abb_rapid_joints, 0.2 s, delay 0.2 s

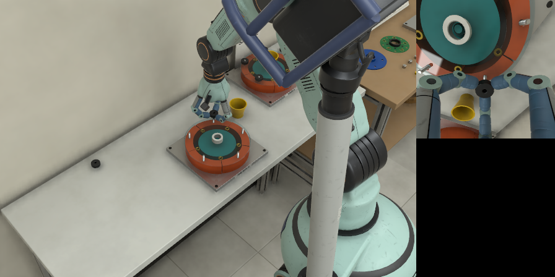R joints 15 27 112 3 34 -8, 429 -116 909, 0 0 -100, 99 -16 0, 22, tips 0 -20 132, 16 9 132, -17 9 131. Torso joints 288. Base. Camera -211 755 1932, 42 -55 -72, -79 -61 1
MoveAbsJ [14.6,26.9,111.9,3.2,34.4,-8.2], vmax, fine, tool0;
g_MoveTo 21.9;
Set_thumb [0.0,-20.2,132.0];
Set_index [15.8,8.6,132.1];
Set_middle [-16.5,8.5,131.4];
Set_torso [287.7];
Set_base [0.0,0.0,0.0];

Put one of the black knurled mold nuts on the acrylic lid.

MoveAbsJ [14.6,27.3,111.9,3.2,34.0,-8.2], vmax, fine, tool0;
g_MoveTo 7.4;
Set_thumb [0.0,-17.7,130.6];
Set_index [13.4,6.8,131.0];
Set_middle [-13.6,6.7,129.8];
Set_base [0.0,-0.2,0.0];
